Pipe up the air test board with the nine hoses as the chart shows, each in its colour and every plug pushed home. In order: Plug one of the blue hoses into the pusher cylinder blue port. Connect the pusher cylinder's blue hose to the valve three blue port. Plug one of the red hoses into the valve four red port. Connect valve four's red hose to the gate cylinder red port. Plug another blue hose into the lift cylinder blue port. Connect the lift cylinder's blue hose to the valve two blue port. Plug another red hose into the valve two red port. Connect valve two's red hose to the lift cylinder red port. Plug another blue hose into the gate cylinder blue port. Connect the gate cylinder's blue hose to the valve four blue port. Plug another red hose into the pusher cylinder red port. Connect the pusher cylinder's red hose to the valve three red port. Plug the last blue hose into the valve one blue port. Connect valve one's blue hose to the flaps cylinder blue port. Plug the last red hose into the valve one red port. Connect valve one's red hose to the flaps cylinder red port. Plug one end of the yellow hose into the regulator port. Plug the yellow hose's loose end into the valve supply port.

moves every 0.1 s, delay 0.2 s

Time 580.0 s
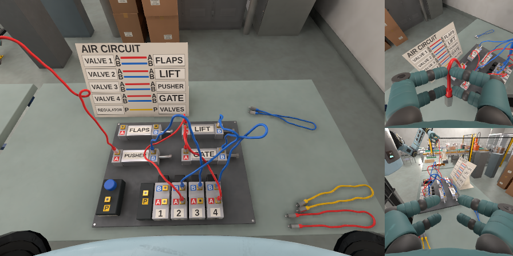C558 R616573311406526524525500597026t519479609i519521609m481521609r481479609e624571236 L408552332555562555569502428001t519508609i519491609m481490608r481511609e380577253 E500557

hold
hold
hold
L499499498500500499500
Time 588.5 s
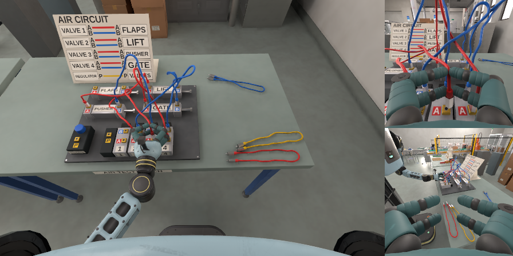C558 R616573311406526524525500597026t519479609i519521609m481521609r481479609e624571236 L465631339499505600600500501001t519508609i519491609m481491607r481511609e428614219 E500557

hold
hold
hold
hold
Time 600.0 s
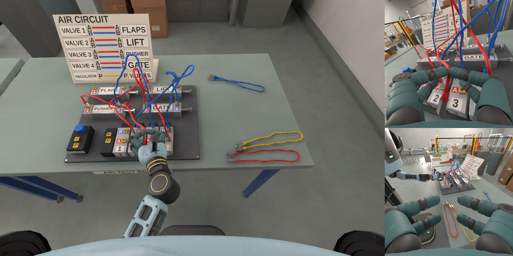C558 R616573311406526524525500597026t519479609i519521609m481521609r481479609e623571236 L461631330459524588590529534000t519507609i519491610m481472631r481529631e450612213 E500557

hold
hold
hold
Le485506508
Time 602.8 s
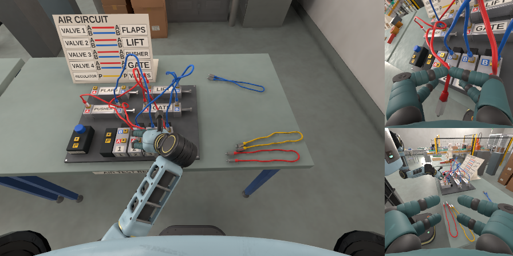C558 R616573311406526524525500597026t519479609i519521609m481521609r481479609e623571236 L461631328443561554582546535000t519507609i519491610m481472631r481529631e450617237 E500557

L492480498517513498500
L492474498529523495500
L492472497537531493500
L495470495539537492500
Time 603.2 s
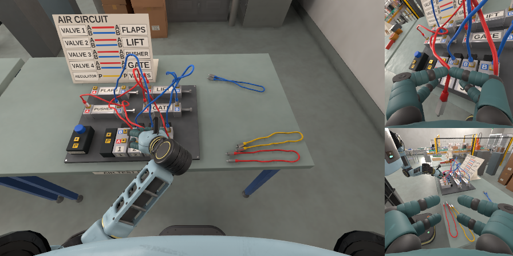C558 R616573311406525524525500597026t519479609i519521609m481521609r481479609e623571235 L459626328449554567585541533000t519507609i519491610m481472631r481529631e437618240 E500557

L496468493537541491500
L495467492533543491500e401433491
L492466491528546490500e407416505
L485464489523548491500e416395521
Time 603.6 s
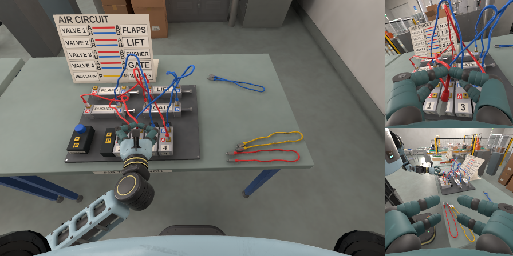C558 R616573311406526524525500597026t519479609i519521609m481521609r481479609e624571236 L458615328488519597597522508000t519507609i519491610m481472631r481529631e407609230 E500557

L480462488516549493500e430374538
L475460487508547496500e455358554
L471458487502544498500e485356556
L465455489493539503500e516355546
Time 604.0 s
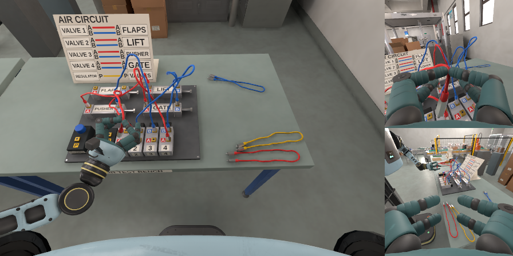C558 R616573311406525524525500597026t519479609i519521609m481521609r481479609e624570236 L454602324542492591590515460000t519507609i519491611m481472631r481529631e377575235 E500557

L458453491486533510500
L451454495478524518500e562374511
L445458498473513524500e568399492
L442463501470503528500e558429470
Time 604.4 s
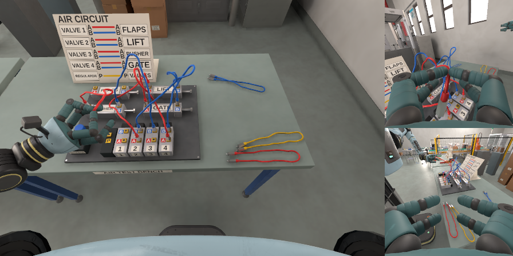C558 R616573311406526524525500597026t519479609i519521609m481521609r481479609e624571235 L442587320577504563563513423000t519507609i519491611m481472631r481529631e378524252 E500557

L438469503468494530500e536460451
L440475504471489529500e517483448
L446480504476486525500e505496458
L462487503485489518500e501500475
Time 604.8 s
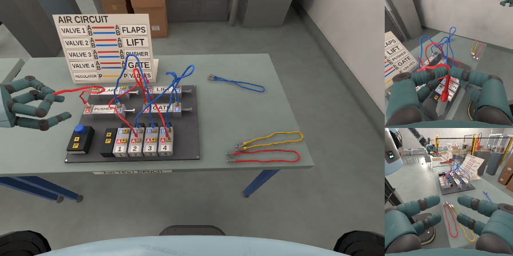C558 R616573311406525524525500597026t519479609i519521609m481521609r481479609e623571235 L422577320571550550556502417000t519507609i519491611m481472631r481529631e397496244 E500557

L479493503e500501489
Le500500496
hold
L499499499
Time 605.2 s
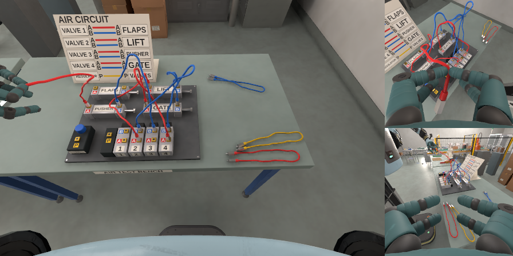C558 R616573311406526524525500597026t519479609i519521609m481521609r481479609e624570236 L411573322554570546565500424000t519507609i519491611m481472631r481529631e399495234 E500557

hold
hold
hold
hold
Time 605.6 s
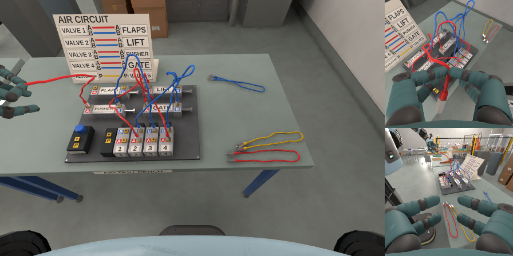C558 R616573311406526524525500597026t519479609i519521609m481521609r481479609e624571236 L410573322554570546565501424000t519507609i519491611m481472631r481529631e399495233 E500557

hold
hold
B500501500
B501502500
B502503500
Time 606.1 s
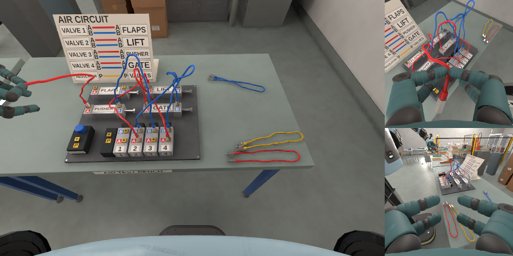C558 R616573311406526524525500597026t519479609i519521609m481521609r481479609e624571236 L410573322554570546565501424000t519507609i519491611m481472631r481529631e399495233 E500557

L498500499 B503504500
B503505500
B503506500
B504507500
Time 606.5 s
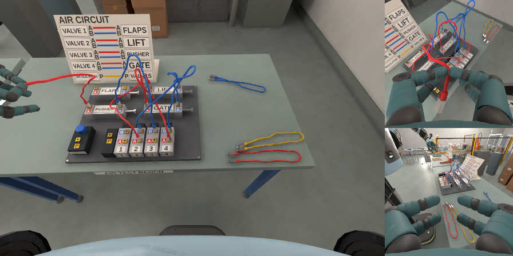C558 R616573311406526524525500597026t519479609i519521609m481521609r481479609e624571236 L410573322554570546565501424000t519507609i519491611m481472631r481529631e399495234 E500557

B505508500
B505508500
B505509500
B505509500
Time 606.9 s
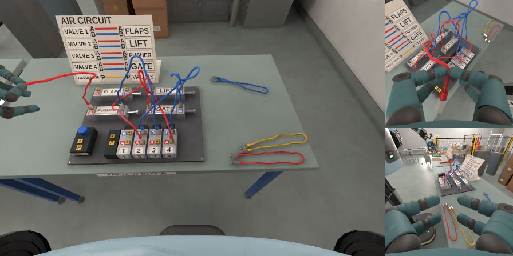C558 R616573311406526524525500597026t519479609i519521609m481521609r481479609e624571236 L410573322554570546565501424000t519507609i519491611m481472631r481529631e399495234 E500557

B505509500
B505509500
B505509500
B505509500
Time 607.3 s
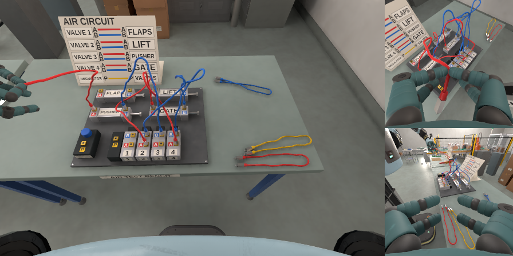C558 R616573311406526524525500597026t519479609i519521609m481521609r481479609e624571236 L410573322554570546565501424000t519507609i519491611m481472631r481529631e399495233 E500557

B505508500
B504508500
B504507500
B504506500
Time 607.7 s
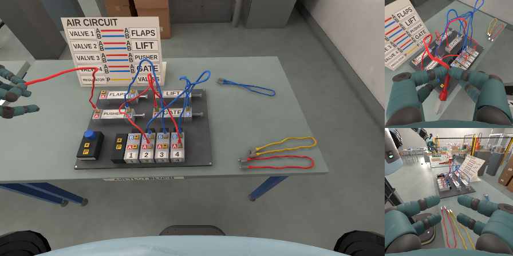C558 R616573311406526524525500597026t519479609i519521609m481521609r481479609e624571236 L410573322554570546565501424000t519507609i519491611m481472631r481529631e399495233 E500557

B503505500
B502505500
B502504500
hold
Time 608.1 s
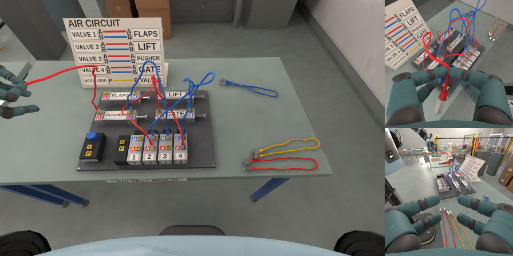C558 R616573311406526524525500597026t519479609i519521609m481521609r481479609e624571236 L410573322554570546565501424000t519507609i519491611m481472631r481529631e399495233 E500557

B501501500
hold
B501501500
B501502500
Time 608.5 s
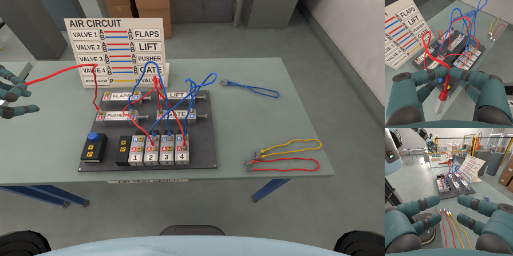C558 R616573311407526524525500597026t519479609i519521609m481521609r481479609e624571236 L410573322554570546565501424000t519507609i519491611m481472631r481529631e399495233 E500557

B502504500
B502505500
B503505500
B504506500
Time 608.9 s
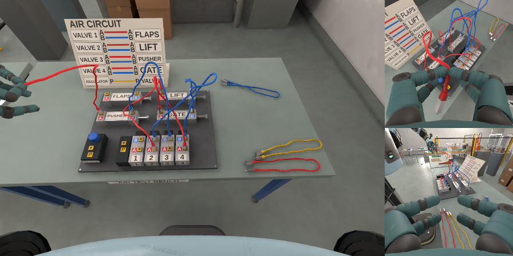C558 R616573311406525524525500597026t519479609i519521609m481521609r481479609e624571236 L410573322554571546565501424000t519507609i519491611m481472631r481529631e399495233 E500557

B504507499
B504508499
B505508500
B505509500
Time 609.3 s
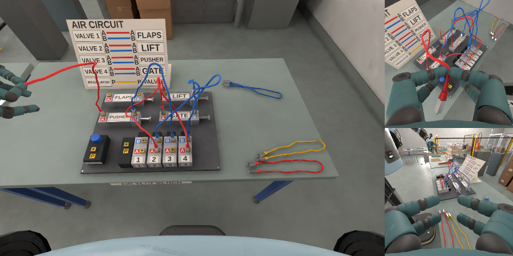C558 R616573311406526524525500597026t519479609i519521609m481521609r481479609e624571236 L410573322554570546565501424000t519507609i519491611m481472631r481529631e399495233 E500557

B505509500
B505509500
B505509500
B505509500
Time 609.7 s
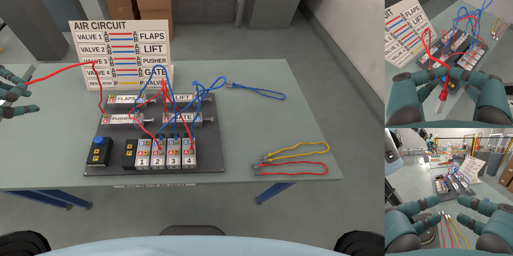C558 R616573311406526524525500597026t519479609i519521609m481521609r481479609e624571236 L410573322554570546565501424000t519507609i519491611m481472631r481529631e399495233 E500557

B505509500
B505508500
B504507500
B504507500
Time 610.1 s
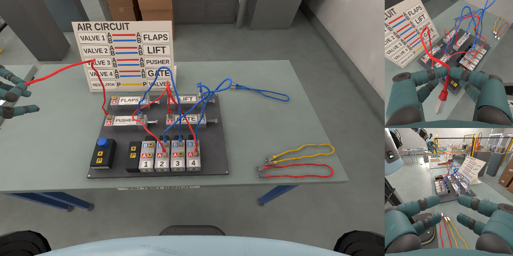C558 R616573311406526524525500597026t519479609i519521609m481521609r481479609e624571236 L410573322554570546565501424000t519507609i519491611m481472631r481529631e399495233 E500557

B503506500
B503505500
B502504500
hold
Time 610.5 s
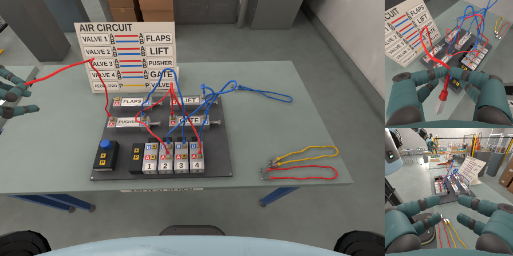C558 R616573311406526524525500597026t519479609i519521609m481521609r481479609e624571236 L410573322554570546565501424000t519507609i519491611m481472631r481529631e399495233 E500557

B501501500
hold
B501501500
B501502500
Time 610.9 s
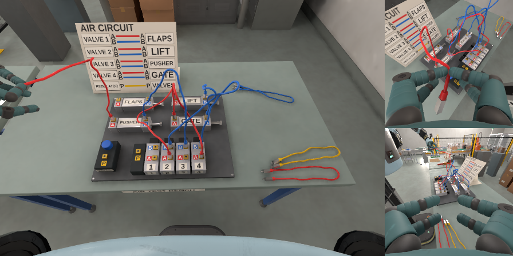C558 R616573311407526524525500597026t519479609i519521609m481521609r481479609e624571236 L410573322554570546565501424000t519507609i519491611m481472631r481529631e399495233 E500557

B501503500
B502504500
B503505500
B504506500
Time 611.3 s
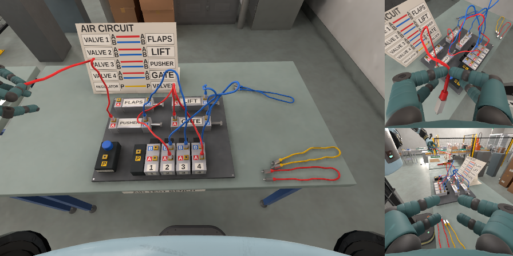C558 R616573311406526524525500597026t519479609i519521609m481521609r481479609e624571236 L410573322554571546565501424000t519507609i519491611m481472631r481529631e399495233 E500557

B504507500
B504508500
B504508500
B505509500
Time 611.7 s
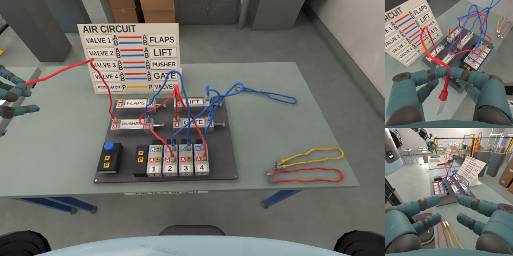C558 R616573311406526524525500597026t519479609i519521609m481521609r481479609e624571236 L410573322554570546565501424000t519507609i519491611m481472631r481529631e399495233 E500557

B505509500
B505509500
B505509500
B505509500
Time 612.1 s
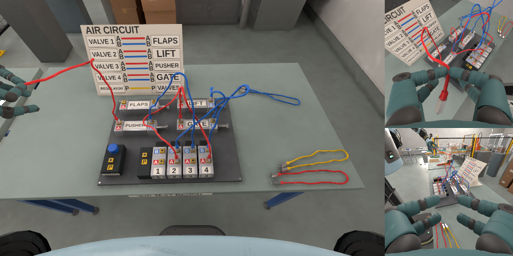C558 R616573311406526524525500597026t519479609i519521609m481521609r481479609e624571236 L410573322554570546565501424000t519507609i519491611m481472631r481529631e399495233 E500557

B505509500
B505508500
B505508500
B504507500
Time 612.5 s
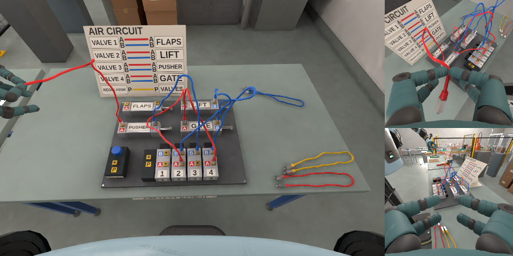C558 R616573311406526524525500597026t519479609i519521609m481521609r481479609e624571236 L410573322554570546565501424000t519507609i519491611m481472631r481529631e399495233 E500557

B503506500
B503505500
B503505500
B502504500
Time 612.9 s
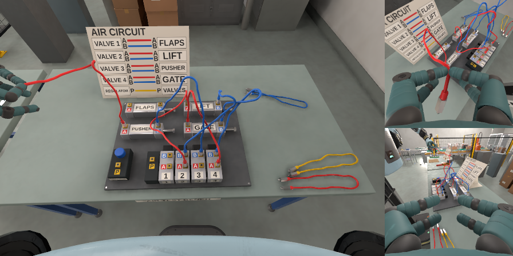C558 R616573311407526524525500597026t519479609i519521609m481521609r481479609e624571235 L410573322554570546565501424000t519507609i519491611m481472631r481529631e399495233 E500557

hold
hold
B501501500
B502503500
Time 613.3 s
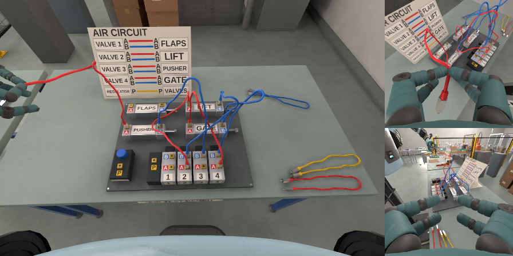C558 R616573311407526524525500597026t519479609i519521609m481521609r481479609e624571235 L410573322554570546565501424000t519507609i519491611m481472631r481529631e399495233 E500557

B502504499
B503506499
B504507500
B505508500
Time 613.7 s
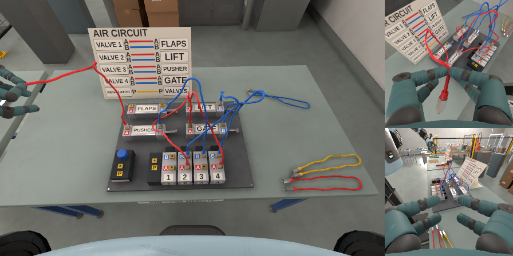C558 R616573311406525524525500597026t519479609i519521609m481521609r481479609e624571236 L410573322554571546565501424000t519507609i519491611m481472631r481529631e399495233 E500557

B505508500
B504508500
B504507500
B503505500
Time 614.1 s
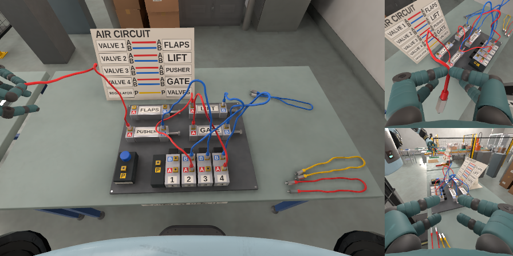C558 R616573311406526524525500597026t519479609i519521609m481521609r481479609e624571236 L410573322554570546565501424000t519507609i519491611m481472631r481529631e399495233 E500557

B502503500
hold
hold
L495506504508499499500
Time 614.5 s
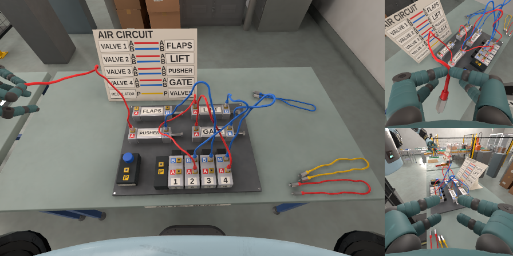C558 R616573311407526524525500597026t519479609i519521609m481521609r481479609e624571235 L410573322554570546565501424000t519507609i519491611m481472631r481529631e399495233 E500557

L489514510515498499500
L483520514521496502500
L480523515523493505500
L478525514525488510500
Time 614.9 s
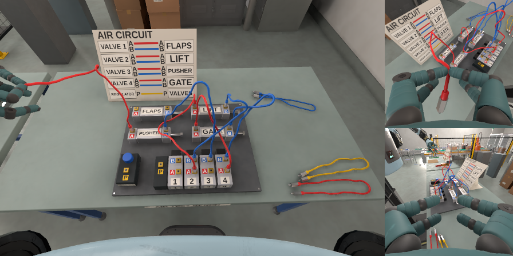C558 R616573311406525524525500597026t519479609i519521609m481521609r481479609e623571236 L409574324554566552565506425000t519507609i519491611m481472631r481529631e394498232 E500557

L477527513526484514500
L480527510523481519500
L483527508519480522500
L485529507514479524500e484581474
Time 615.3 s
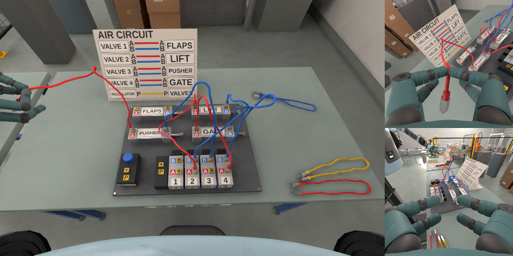C558 R616573311406526524525500597026t519479609i519521609m481521609r481479609e624571236 L401583330541552575572532438000t519507609i519491611m481472631r481529631e384514223 E500557

L486532507511478527500e488578487
L485533507507478529500e489559505
L485533506501480529500t500495497e489535524
L485534503493483527500e489516534
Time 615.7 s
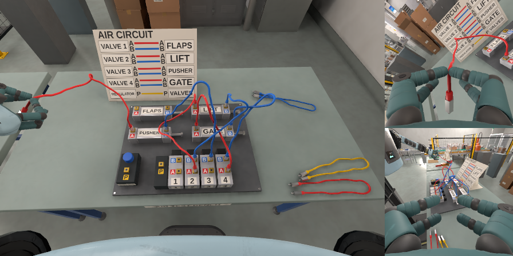C558 R616573311406526524525500597026t519479609i519521609m481521609r481479609e624570236 L394593333508542590570562465000t519507609i519491611m481472631r481529631e377540214 E500557

L486537500484487523500
L486539496476491518500
L487540493470494513500
L488540491466497507500
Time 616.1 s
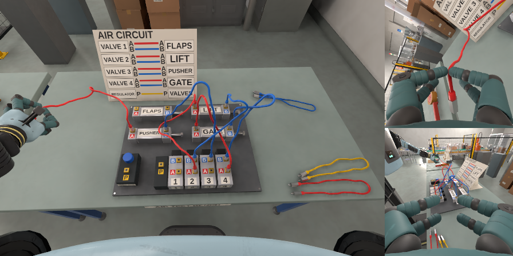C558 R616573311406526524525500597026t519479609i519521609m481521609r481479609e624571236 L388605335477543587553581474000t519507609i519491611m481472631r481529631e374549223 E500557

L491540489463502498500
L493539488461506490500
L495537487463509484500
L497535487466510481500
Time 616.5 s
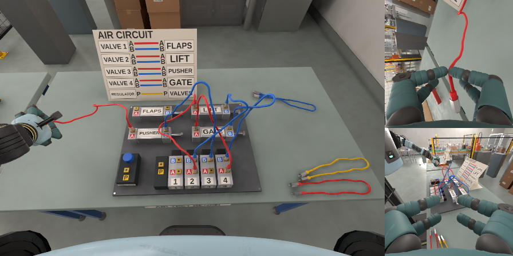C558 R616573311407526524525500597026t519479609i519521609m481521609r481479609e624571236 L384620332467569565546572447000t519507609i519491611m481472631r481529631e372549234 E500557

L498533486469511479500
L499532486473511478500
L500529485480511479500
L500527485486509481500
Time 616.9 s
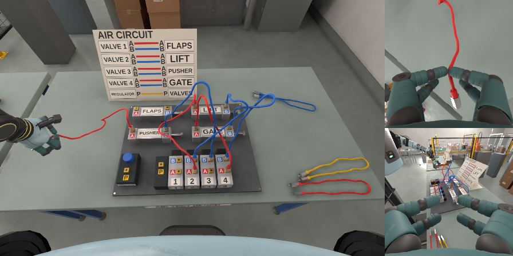C558 R616573311407526524525500597026t519479609i519521609m481521609r481479609e624571236 L383633327489594532548534419001t519507610i519491611m481472631r481529631e372551241 E500557

L499525485491507486500
L499524486494505490500
L500524487497503494500
L499521489498501496500
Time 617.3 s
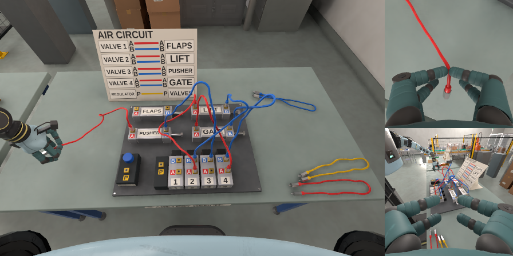C558 R616573311407526524525500597026t519479609i519521609m481521609r481479609e624571235 L383643322513598512543506410000t519507610i519491611m481472631r481529631e373553247 E500557

L500513493
hold
L500501498
hold
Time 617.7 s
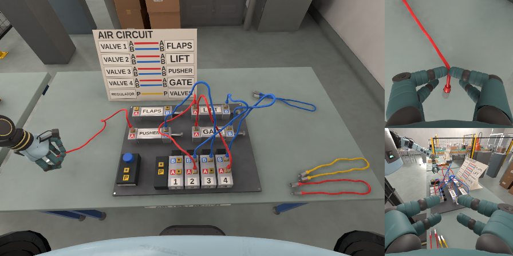C558 R616573311406526524525500597026t519479609i519521609m481521609r481479609e624571235 L383651318519598508541500409000t519507610i519491610m481472631r481529631e373555250 E500557

hold
L498506499500496502500
L498512500499491504500
L498516501498487506500
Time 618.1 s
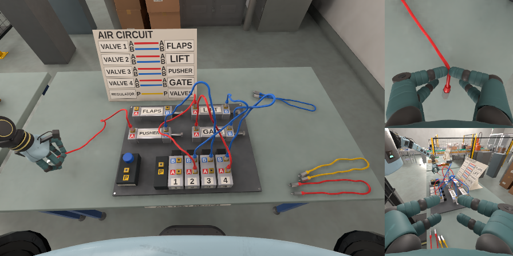C558 R616573311406526524525500597026t519479609i519521609m481521609r481479609e624571236 L383651318519598508541500409000t519507610i519491610m481472631r481529631e373555250 E500557

L498515501497486506500
L498512501497488505500
L498509501498490505500
hold
